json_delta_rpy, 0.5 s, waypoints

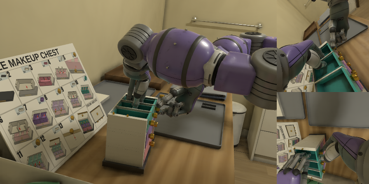R 626 70 129, 63 74 -24, -3 -29 -96, 3, tips 15 33 124, 16 57 126, 6 45 64, -10 43 57. L 691 104 136, 13 1 -99, -7 100 0, 4, tips 15 -36 124, 21 -55 125, 3 -55 126, -12 -56 121. Base. Camera 499 814 426, 24 -92 -32, -95 -28 9

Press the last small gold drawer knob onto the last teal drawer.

{"right": {"position": {"x": 5.1, "y": -0.4, "z": 0.1}, "rotation": {"roll": 0.1, "pitch": 0.0, "yaw": -0.2}, "grip": 0.00, "thumb": {"thumb_x": 5.1, "thumb_y": 23.2, "thumb_z": -8.1}, "index": {"index_x": 4.1, "index_y": -23.4, "index_z": -10.1}, "middle": {"middle_x": 0.0, "middle_y": -0.1, "middle_z": -0.7}, "ring": {"ring_x": -1.0, "ring_y": 1.0, "ring_z": -1.1}}, "left": {"position": {"x": -2.1, "y": 1.3, "z": -7.2}, "rotation": {"roll": 0.4, "pitch": -0.2, "yaw": 0.5}, "grip": 0.00, "thumb": {"thumb_x": 3.0, "thumb_y": -22.0, "thumb_z": -9.1}, "index": {"index_x": -1.0, "index_y": 12.0, "index_z": -5.0}, "middle": {"middle_x": 1.0, "middle_y": 9.0, "middle_z": -4.0}, "ring": {"ring_x": -0.1, "ring_y": 2.1, "ring_z": -0.8}}, "base": {"forward": 0.5, "left": -0.1, "turn_left": 0.0}}
